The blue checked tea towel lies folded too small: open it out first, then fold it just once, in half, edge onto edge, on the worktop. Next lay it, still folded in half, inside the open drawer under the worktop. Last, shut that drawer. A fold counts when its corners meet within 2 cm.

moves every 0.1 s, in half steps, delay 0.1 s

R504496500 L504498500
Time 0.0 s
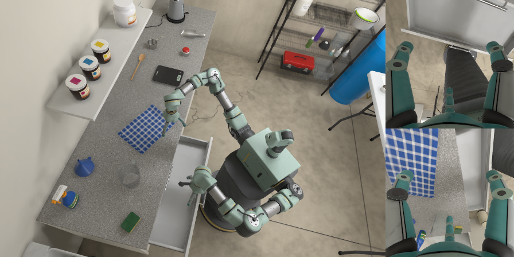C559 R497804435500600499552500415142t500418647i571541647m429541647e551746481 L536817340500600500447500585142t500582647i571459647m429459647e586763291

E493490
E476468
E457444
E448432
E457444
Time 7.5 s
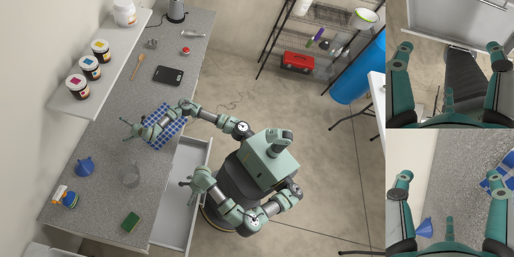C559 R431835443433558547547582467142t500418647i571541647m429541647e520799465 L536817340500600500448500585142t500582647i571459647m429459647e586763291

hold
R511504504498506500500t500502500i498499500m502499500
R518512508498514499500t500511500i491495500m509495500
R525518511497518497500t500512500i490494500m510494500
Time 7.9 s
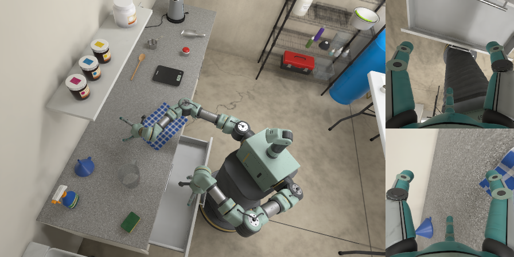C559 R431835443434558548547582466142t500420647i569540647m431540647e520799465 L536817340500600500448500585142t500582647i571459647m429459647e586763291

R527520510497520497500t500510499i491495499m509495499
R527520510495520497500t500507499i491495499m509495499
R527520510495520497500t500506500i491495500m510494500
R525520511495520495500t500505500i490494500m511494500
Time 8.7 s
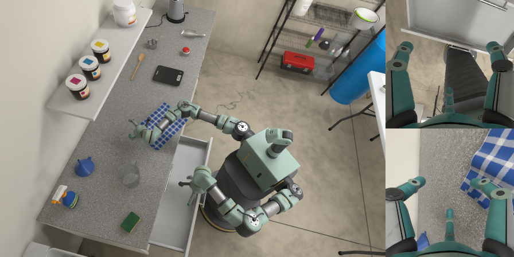C559 R439843447449563558541578452090t500442646i544525647m457525646e519801463 L536817340500600500448500585142t500582647i571459647m429459647e586763291

R527520512495520497500t500509500i490494500m510494500
R526518512495520495500t500509500i490494500m510494500
R525518511495520495500t500511500i491495500m504497500
R518512508t500512500i495497500m504497500
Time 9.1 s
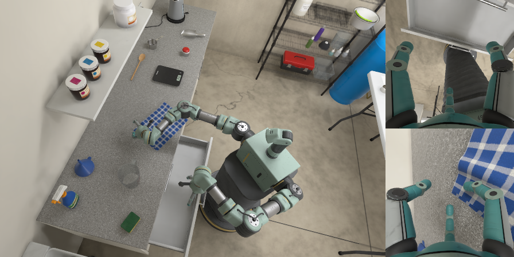C559 R443847450457566562537575445064t500453646i532519647m469518647e519802463 L536817340500600500448500585142t500582647i571459647m429459647e586763291

Rt500512500i497498500m503498500
R506498501t500502500i495497499m505497499
Rt500510497i483491494m517490494
Rt500502500i498499500m502499500
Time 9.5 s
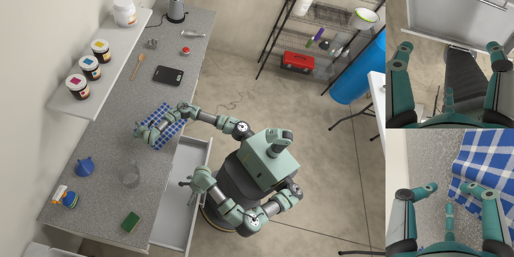C559 R445849450461567563535574443049t500464646i526515646m473515646e519802462 L536817340500600500448500585142t500582647i571459647m429459647e586763291

Rt500511498i491495497m510495497
Rt500499502i509505503m492505503
hold
R504496501t500496501
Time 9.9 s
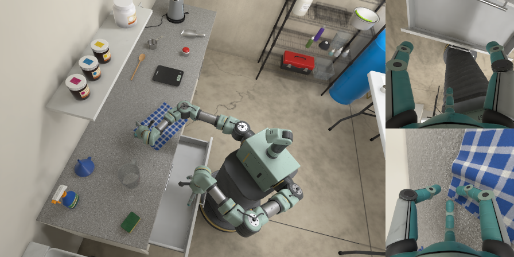C559 R445849450461567563535574443037t500470646i522513645m478513645e519802462 L536817340500600500448500585142t500582647i571459647m429459647e586763291

hold
hold
hold
R503498512498516500500
R502502524496530499500
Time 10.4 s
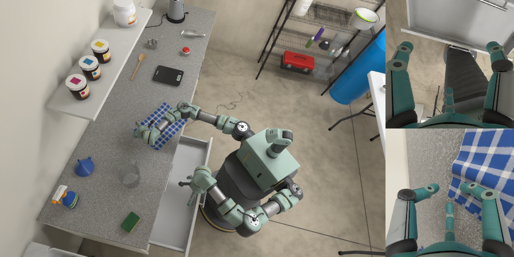C559 R445849450461567563535574443047t500468646i527516647m473516647e519802462 L536817340500600500448500585142t500582647i571459647m429459647e586763291

R500504535496542499500
R498504535496544499500
R501506529498534499500
R502508518498524499500
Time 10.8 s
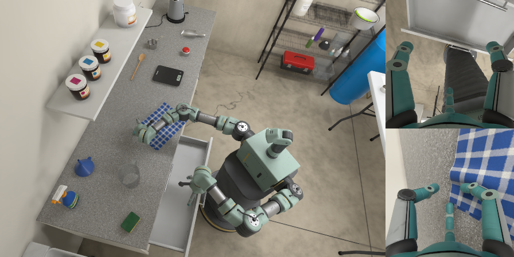C559 R445850455474568568524573436048t500468646i528516647m473516647e517803457 L536817340500600500448500585142t500582647i571459647m429459647e586763291

R506512507
R505512503
R504510501
hold
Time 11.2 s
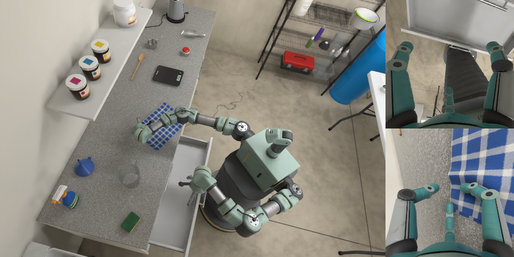C559 R445852458482569570517572433047t500468646i528516647m473515647e516804454 L536817340500600500448500585142t500582647i571459647m429459647e586763291

hold
Rm499503500
Rm499504500
Ri500503500m499505501
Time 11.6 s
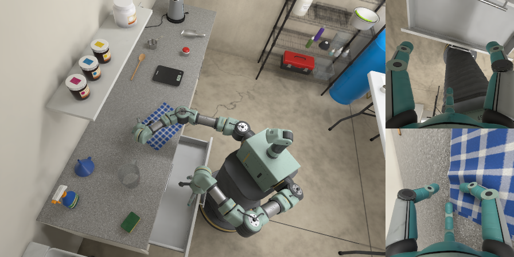C559 R445853458482569570517572433046t500468646i527514646m473513646e516804453 L536816340500600500447500585142t500582647i571459647m429459647e586763291

R504500499
Ri501504500
R504498499i501504501m499506502
R504496499
Ri501504501
Rm498506501
